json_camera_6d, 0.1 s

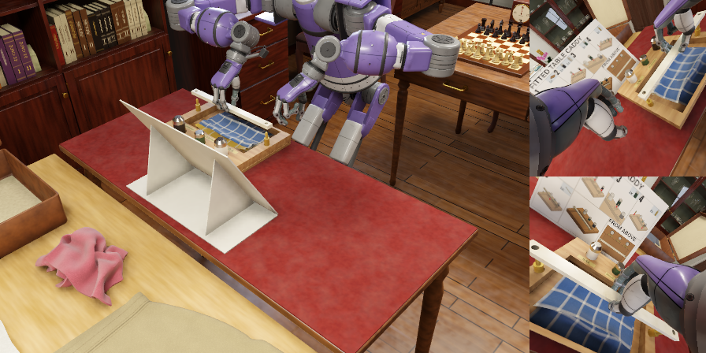R -113 -222 1709, 5 81 59, -71 44 -55, 18, tips 15 28 125, 24 60 125, 6 61 125, -10 43 56. L 75 -165 1547, 5 81 59, 94 -23 24, 28, tips 15 -25 124, 23 -68 125, 7 -68 125, -10 -40 66. Base. Camera 935, -5 -81 -59
{"right": {"position": [-0.113, -0.222, 1.709], "rotation": [0.705, 0.391, -0.592, -0.708, 0.441, -0.551], "gripper": 0.018, "thumb": [0.015, 0.028, 0.125], "index": [0.024, 0.060, 0.125], "middle": [0.006, 0.061, 0.125], "ring": [-0.010, 0.043, 0.056]}, "left": {"position": [0.075, -0.165, 1.547], "rotation": [-0.327, -0.544, 0.773, 0.944, -0.232, 0.236], "gripper": 0.028, "thumb": [0.015, -0.025, 0.124], "index": [0.023, -0.068, 0.125], "middle": [0.007, -0.068, 0.125], "ring": [-0.010, -0.040, 0.066]}, "base": [0.000, 0.000, 0.000]}

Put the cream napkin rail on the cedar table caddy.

{"right": {"position": [-0.113, -0.217, 1.713], "rotation": [0.708, 0.389, -0.589, -0.704, 0.444, -0.554], "gripper": 0.003, "thumb": [0.016, 0.039, 0.122], "index": [0.023, 0.055, 0.124], "middle": [0.006, 0.055, 0.123], "ring": [-0.010, 0.043, 0.056]}, "left": {"position": [0.075, -0.165, 1.547], "rotation": [-0.327, -0.544, 0.773, 0.944, -0.231, 0.236], "gripper": 0.027, "thumb": [0.015, -0.025, 0.124], "index": [0.024, -0.068, 0.125], "middle": [0.007, -0.068, 0.125], "ring": [-0.010, -0.041, 0.065]}, "base": [0.000, 0.000, 0.000]}
